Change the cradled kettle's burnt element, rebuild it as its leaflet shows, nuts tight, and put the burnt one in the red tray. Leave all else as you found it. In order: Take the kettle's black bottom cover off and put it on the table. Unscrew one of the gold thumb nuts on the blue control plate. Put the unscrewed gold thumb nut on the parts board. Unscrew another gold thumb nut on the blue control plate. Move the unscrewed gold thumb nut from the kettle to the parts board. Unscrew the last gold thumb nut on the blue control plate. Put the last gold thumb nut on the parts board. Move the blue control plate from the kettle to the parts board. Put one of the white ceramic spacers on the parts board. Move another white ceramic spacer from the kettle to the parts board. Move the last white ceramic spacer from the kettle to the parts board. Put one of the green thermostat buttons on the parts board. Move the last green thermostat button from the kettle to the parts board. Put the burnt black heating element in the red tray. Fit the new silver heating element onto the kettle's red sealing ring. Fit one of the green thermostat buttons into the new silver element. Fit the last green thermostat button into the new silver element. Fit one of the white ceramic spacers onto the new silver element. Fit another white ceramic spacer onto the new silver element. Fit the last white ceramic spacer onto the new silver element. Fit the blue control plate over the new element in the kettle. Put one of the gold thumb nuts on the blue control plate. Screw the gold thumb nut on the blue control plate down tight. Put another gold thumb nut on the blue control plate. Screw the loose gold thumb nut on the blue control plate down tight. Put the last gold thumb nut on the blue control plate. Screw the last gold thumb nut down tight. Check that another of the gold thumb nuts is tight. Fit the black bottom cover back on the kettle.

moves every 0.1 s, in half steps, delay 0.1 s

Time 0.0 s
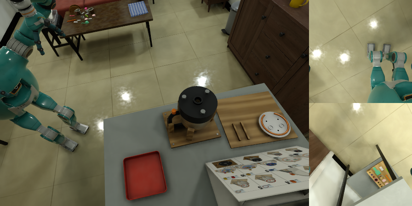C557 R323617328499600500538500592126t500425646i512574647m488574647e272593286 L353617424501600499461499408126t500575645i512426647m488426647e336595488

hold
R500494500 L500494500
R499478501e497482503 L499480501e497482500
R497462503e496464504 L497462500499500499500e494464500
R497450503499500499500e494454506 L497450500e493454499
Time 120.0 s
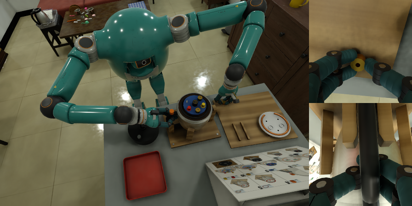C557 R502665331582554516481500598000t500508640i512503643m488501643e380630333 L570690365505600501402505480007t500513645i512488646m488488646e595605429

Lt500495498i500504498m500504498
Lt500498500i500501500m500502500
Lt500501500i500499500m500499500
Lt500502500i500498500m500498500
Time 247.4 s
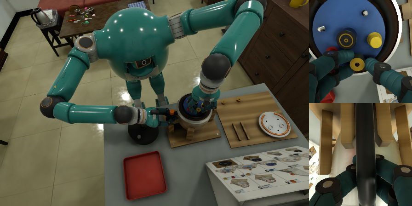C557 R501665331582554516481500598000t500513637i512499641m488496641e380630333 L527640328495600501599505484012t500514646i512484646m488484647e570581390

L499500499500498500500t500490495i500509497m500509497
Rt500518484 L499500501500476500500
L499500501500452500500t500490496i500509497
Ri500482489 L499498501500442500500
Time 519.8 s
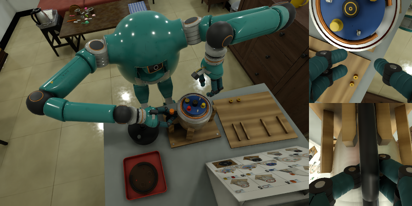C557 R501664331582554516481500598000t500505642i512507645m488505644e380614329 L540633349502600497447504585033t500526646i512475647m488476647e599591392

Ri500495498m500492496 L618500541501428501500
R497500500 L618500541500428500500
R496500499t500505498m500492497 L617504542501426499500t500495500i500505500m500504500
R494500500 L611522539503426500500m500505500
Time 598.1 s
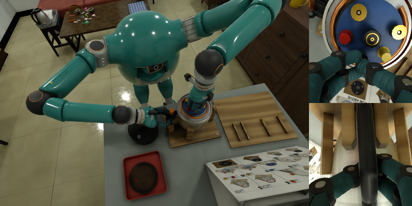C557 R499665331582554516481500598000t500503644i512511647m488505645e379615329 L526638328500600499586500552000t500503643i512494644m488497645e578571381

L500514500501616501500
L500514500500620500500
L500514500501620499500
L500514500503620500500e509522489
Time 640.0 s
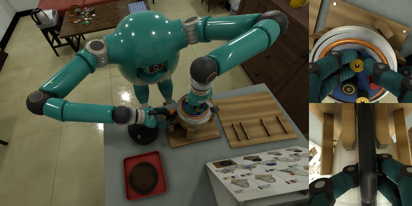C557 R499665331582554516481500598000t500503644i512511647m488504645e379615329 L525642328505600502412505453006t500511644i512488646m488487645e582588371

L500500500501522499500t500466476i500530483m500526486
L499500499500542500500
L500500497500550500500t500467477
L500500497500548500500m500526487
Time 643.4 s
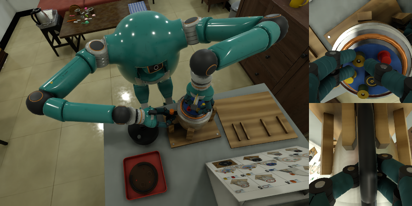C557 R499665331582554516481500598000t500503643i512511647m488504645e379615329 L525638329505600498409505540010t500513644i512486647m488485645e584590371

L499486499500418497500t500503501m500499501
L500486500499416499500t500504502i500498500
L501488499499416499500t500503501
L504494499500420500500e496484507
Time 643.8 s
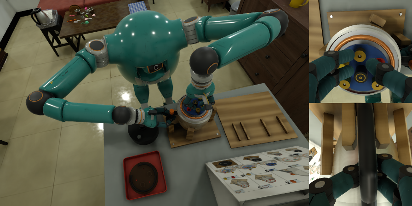C557 R499665331582554516481500598000t500503643i512511647m488504645e379615329 L525634328506600501404506474015t500516645i512484647m488484646e582586372

L501498499500450500500m500499500
L501498499500482500500t500501500
hold
hold
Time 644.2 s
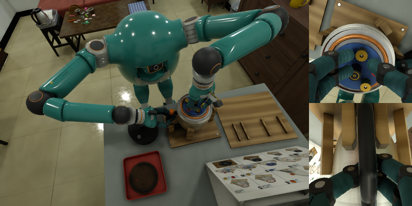C557 R499665331582554516481500598000t500503643i512511647m488504645e379615329 L526634328505600503412505453016t500517645i512484647m488484646e581584373

L494516500
L492530500
L494536500
L497534500
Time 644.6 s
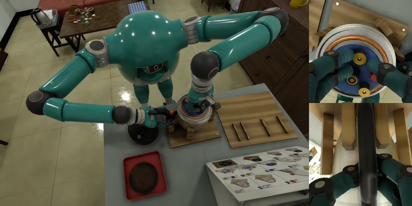C557 R499665331582554516481500598000t500503643i512511647m488504645e379615329 L525639328505600503412506453017t500518645i512484647m488483646e582586371

L497520500
hold
L500504500
Lt500497501i500504500m500503501
Li500505500
Lt500496500i500505500m500504500
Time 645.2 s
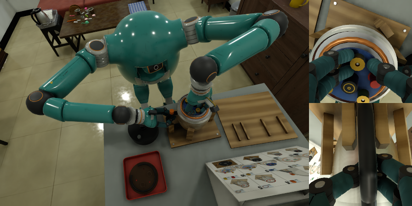C557 R499665331582554516481500598000t500503643i512511647m488504645e379615329 L525641328505600502412505453015t500517645i512484647m488484646e582587371

Lt500495500i500500499m500506500
Lt500495500i500499499m500501499
Lt500498499i500505498m500503499
Lt500493497i500510497m500507497
Lt500488494i500515495m500512495
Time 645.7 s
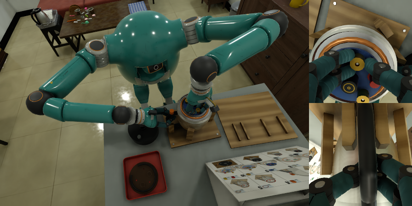C557 R499665331582554516481500598000t500503643i512511647m488504645e379615329 L525641328504600502412505453010t500513645i512485647m488487647e582587371

Lt500487494m500512495
Lt500487494
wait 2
Lt500478488i500520492m500518492
L499502499500504500500t500467478i500529485m500527485
L500502497500522500500t500466476i500530483m500528484
L500502497500542500500
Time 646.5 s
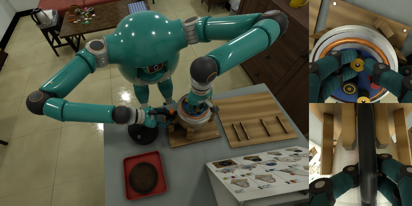C557 R499665331582554516481500598000t500503643i512511647m488504645e379615329 L525642328505600502409505459005t500511644i512488646m488490646e582588371

L500502497500552500500
L499502496500552500500i500531483e500500500
Rt500505498 L500502494500534500500
hold
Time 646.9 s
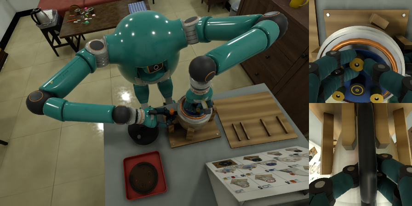C557 R499665331582554516481500598000t500503644i512511647m488504645e379615329 L525642329505600501401506489004t500510643i512487646m488491645e582588371

R494498497
hold
L500500492499504501500
L500500492499522501500
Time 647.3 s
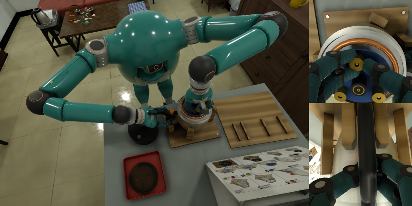C557 R499665331582554516481500598000t500503644i512511647m488504645e379615329 L525642329506600501400506492003t500510643i512487646m488492645e582588371

L500500492499540501500
L497500491499550501500
L497500491499550501500
L499500490499534501500t500468478m500521487
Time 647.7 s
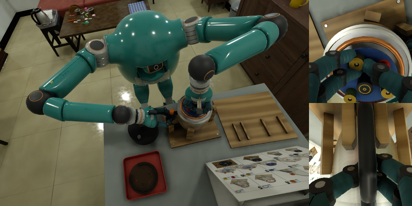C557 R499665331582555516481500598000t500503644i512511647m488504645e379615329 L525642329506600500402506521002t500509643i512486647m488495644e583590370

hold
Li500534481m500517489
Lm500511494
Lt500470480i500531483m500509495
L499502493t500475485i500527487m500504498
L500500494t500480489i500523489m500500501
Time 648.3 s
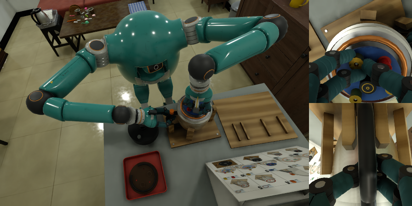C557 R499665331582554516481500598000t500503644i512511647m488504645e379615329 L525642329506600499405506530000t500509643i512486647m488501641e583590370

L501498496t500485493i500519492m500495503
L500496494t500491497i500514495m500490505
L500490494t500494498i500512496m500486505
L500484494t500496499i500511496
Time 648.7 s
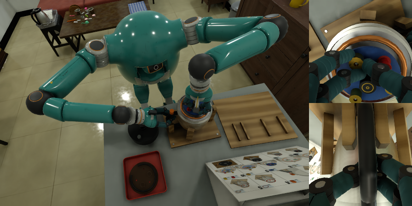C557 R499665331582554516481500598000t500503644i512511647m488504645e379615329 L525642329505600499405505530000t500510644i512484647m488500642e583590371

L500476494t500497499i500511496
L500470494t500497499i500510496
L500476494m500492503
Lt500500501i500504499m500501500
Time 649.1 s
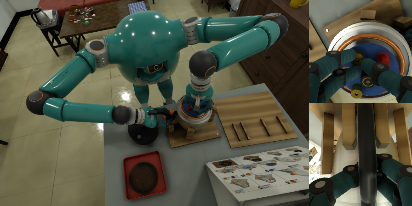C557 R499665331582555516481500598000t500503644i512511647m488504645e379615329 L525638329505600499405505530001t500508643i512489646m488491646e583589371

Lt500501501i500500501
Lt500501502i500499502m500503500
Lt500508502i500492502m500495501
Rt500505497 Lt500515501i500485501m500486501
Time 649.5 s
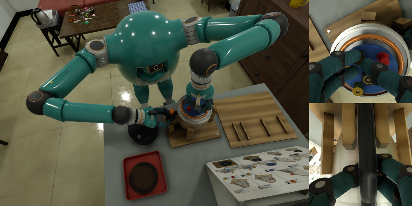C557 R499665331582554516481500598000t500503644i512511647m488504645e379615329 L525637329505600499405505530000t500509645i512492646m488491646e583589371

Lt500514500
hold
hold
hold
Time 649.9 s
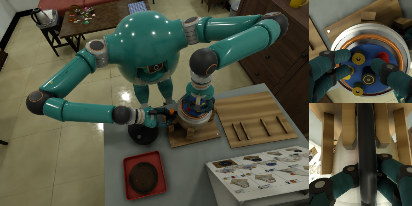C557 R499665331582554516481500598000t500503643i512511647m488504645e379615329 L525637329505600499405505530028t500523645i512478647m488478647e583589371

L499498501500492500500t500496500i500505500m500505500
L497492500500456500500
L499488499499416499500t500496500i500505500e491478506
L500488497499398499500t500497499i500503499m500504499e490474507
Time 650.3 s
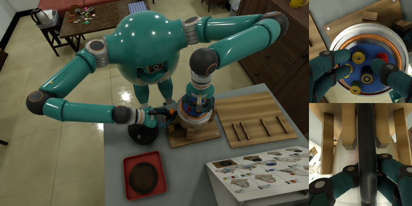C557 R499665331582554516481500598000t500503643i512511647m488504645e379615329 L525636329505600499402505517023t500521645i512481647m488481647e583588371

L501488496500402500500t500487495i500510496m500511496e491480506
L501494499500438500500t500497499i500503499m500504499
L500498500t500491497i500508498m500508497
Lt500505503i500496502m500495502
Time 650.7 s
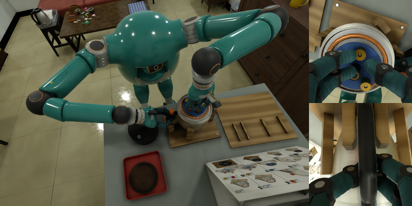C557 R499665331582554516481500598000t500503643i512511647m488504645e379615329 L525634328504600503411505454007t500512642i512488644m488489645e581584373

L499500499500500500500
L499500499500494500500t500510503i500491502m500490502
L500498503501470499500t500512501i500488501m500487501
L501494507501444499500m500490500
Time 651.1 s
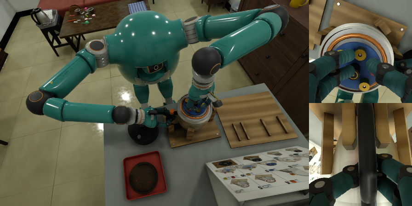C557 R499665331582554516481500598000t500503643i512511647m488504645e379615329 L525634328504600503413505451016t500517645i512484646m488484646e581584373

L501494510499430499500
L503496514499428499500
L504498518500428500500e510486521
L507498521500428500500e512486524
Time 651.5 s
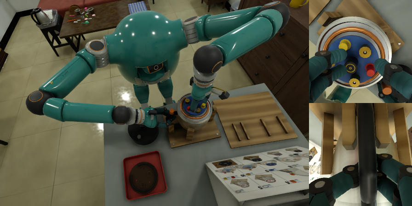C557 R499665331582554516481500598000t500503643i512511647m488504645e379615329 L526633331503600504450505413035t500527645i512475647m488475646e582581376

L507498524501428499500e514488526
L507498527501428499500e514488526
L505500526500428500500
L505500523500428500500t500496500i500504500m500504500
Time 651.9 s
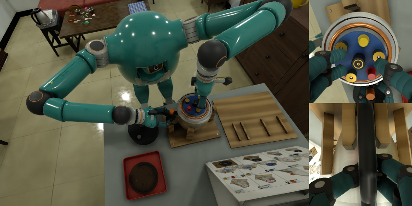C557 R499665331582554516481500598000t500503643i512511647m488504645e379615329 L528633336500600505503505400035t500527645i512474647m488474646e586579382

L507502521501428499500t500495500i500505500m500505500
L505500517501428499500t500495500i500505500
L504502516500428500500t500495500i500505500m500505500
L503504514500428500500t500495500i500505500m500505500
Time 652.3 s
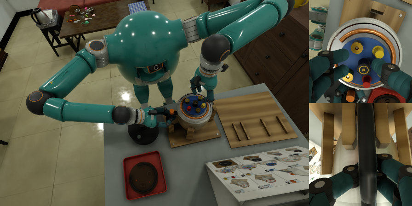C557 R499665331582554516481500598000t500503643i512511647m488504645e379615329 L529633340497600505548506413027t500522645i512478647m488478646e588578385

L501504510499428499500t500496499i500503499m500503499
L500504506501432499500t500485494i500512496m500511496
L500502503501458499500t500495498i500504499m500504499
L500500500500486500500t500489495i500509497m500509497
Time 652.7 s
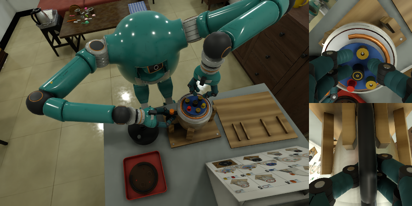C557 R499665331582554516481500598000t500503643i512511647m488504645e379615329 L530634343495600503588506453008t500512643i512487645m488486644e590578389

Rt500505498 Lt500507503i500495502m500496502
L499500499500500500500i500495502
L497500500t500509504
hold
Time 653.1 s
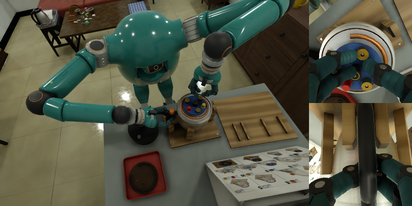C557 R499665331582554516481500598000t500503644i512511647m488504645e379615329 L530634343495600502589506455010t500514644i512486646m488486645e590578389

Lt500503501i500497501m500497501
Li500498500
L500502500
L504514499
L507528499
